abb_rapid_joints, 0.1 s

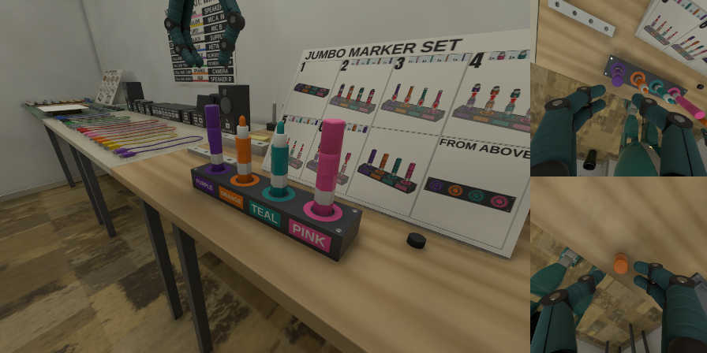R joints 109 51 -89 127 -91 75 -33, 349 -67 70, 0 0 -100, 67 -74 0, 42, tips 0 -30 145, 12 29 146, -12 29 147. L joints 115 101 -83 111 -71 93 -35, 418 381 237, 0 0 -100, 34 -94 -1, 36, tips 0 27 146, 12 -26 146, -12 -26 146. Torso joints 435. Base. Head 40 25. Camera 174 59 205, 70 58 -42, 64 -77 0
T_ROB_R: MoveAbsJ [109.0,50.8,-89.2,126.5,-91.0,74.6,-33.1], vmax, fine, tool0;
T_ROB_R: g_MoveTo 42.0;
T_ROB_R: Set_thumb [0.0,-30.1,145.2];
T_ROB_R: Set_index [11.5,28.6,146.2];
T_ROB_R: Set_middle [-11.5,29.3,146.8];
T_ROB_L: MoveAbsJ [114.9,100.9,-83.0,110.8,-70.9,93.5,-34.9], vmax, fine, tool0;
T_ROB_L: g_MoveTo 36.1;
T_ROB_L: Set_thumb [0.0,27.4,145.6];
T_ROB_L: Set_index [11.5,-25.9,146.3];
T_ROB_L: Set_middle [-11.5,-25.9,146.3];
Set_torso [435.3];
Set_base [0.0,0.0,0.0];
Set_head [39.9,24.6];

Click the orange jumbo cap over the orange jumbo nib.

T_ROB_R: MoveAbsJ [108.6,50.5,-89.5,126.3,-91.7,74.3,-33.2], vmax, fine, tool0;
T_ROB_R: g_MoveTo 41.7;
T_ROB_R: Set_thumb [0.0,-30.4,145.0];
T_ROB_R: Set_index [11.5,28.7,146.1];
T_ROB_R: Set_middle [-11.5,29.6,146.7];
T_ROB_L: g_MoveTo 35.9;
T_ROB_L: Set_thumb [0.0,27.3,145.7];
T_ROB_L: Set_index [11.5,-26.0,146.2];
T_ROB_L: Set_middle [-11.5,-25.7,146.2];
Set_head [39.8,24.6];
